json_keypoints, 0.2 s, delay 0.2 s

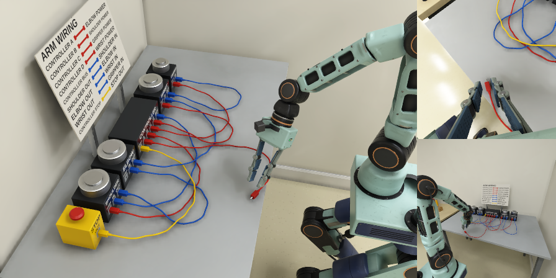R 394 112 76, 23 44 -87, 88 -47 0, 25. Base. Camera 324 993 1055, 18 -71 -68, -97 -24 0
{"arm": {"points": [365.7, 58.8, 180.1, 373.9, 122.3, 76.1, 413.5, 101.1, 76.1]}, "base": [0.0, 0.0, 0.000]}

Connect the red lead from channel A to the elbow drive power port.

{"arm": {"points": [366.5, 58.3, 179.9, 374.4, 121.9, 76.0, 414.0, 100.8, 75.8]}, "base": [1.9, -0.9, 0.000]}
